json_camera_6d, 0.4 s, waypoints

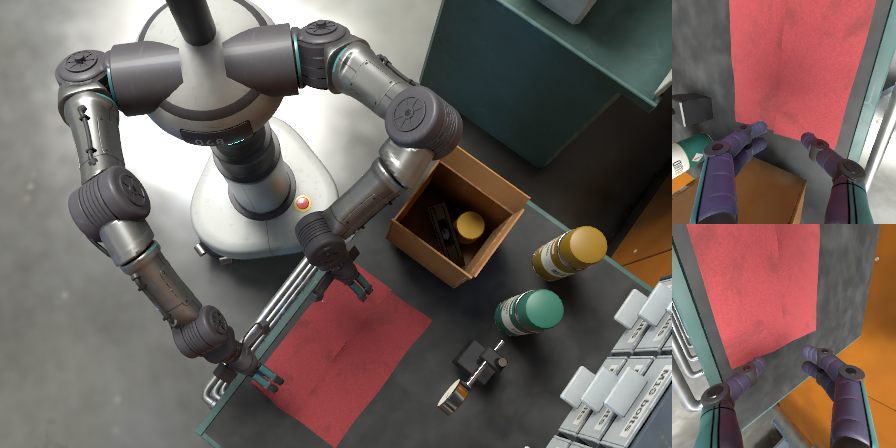R -108 247 1150, 51 53 67, 61 33 -72, 28, tips 0 -20 96, 8 19 97, -8 19 97. L 31 104 1181, 31 48 82, -70 -47 54, 27, tips 0 20 96, 8 -19 97, -8 -19 97. Camera 1257, 0 -19 -98
{"right": {"position": [-0.108, 0.247, 1.150], "rotation": [0.604, -0.781, 0.156, 0.609, 0.327, -0.722], "gripper": 0.028, "thumb": [0.000, -0.020, 0.096], "index": [0.008, 0.019, 0.097], "middle": [-0.008, 0.019, 0.097]}, "left": {"position": [0.031, 0.104, 1.181], "rotation": [-0.640, 0.745, -0.190, -0.702, -0.466, 0.538], "gripper": 0.027, "thumb": [0.000, 0.020, 0.096], "index": [0.008, -0.019, 0.097], "middle": [-0.008, -0.019, 0.097]}}

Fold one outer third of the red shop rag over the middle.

{"right": {"position": [-0.109, 0.245, 1.147], "rotation": [0.604, -0.782, 0.155, 0.609, 0.328, -0.722], "gripper": 0.045, "thumb": [0.000, -0.029, 0.096], "index": [0.008, 0.028, 0.097], "middle": [-0.008, 0.028, 0.097]}, "left": {"position": [0.028, 0.101, 1.177], "rotation": [-0.639, 0.745, -0.189, -0.702, -0.466, 0.538], "gripper": 0.046, "thumb": [0.000, 0.029, 0.096], "index": [0.008, -0.027, 0.097], "middle": [-0.008, -0.029, 0.097]}}
